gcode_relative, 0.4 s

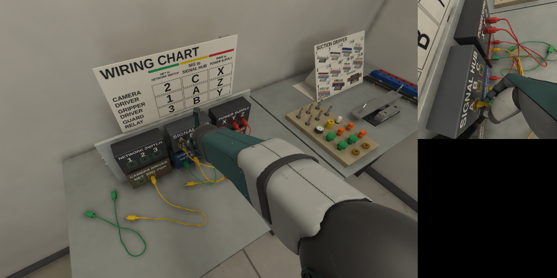R 184 631 162, -36 77 -53, 67 -17 -72, 1, tips 15 36 124, 16 59 125, 7 45 63. Base. Head 53 49. Camera -13 234 698, 40 53 -75, 79 -61 0

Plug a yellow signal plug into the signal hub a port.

G91 G1 X0.8 Y2.4 Z-0.2 A0.0 B0.0 C0.0 S0.0
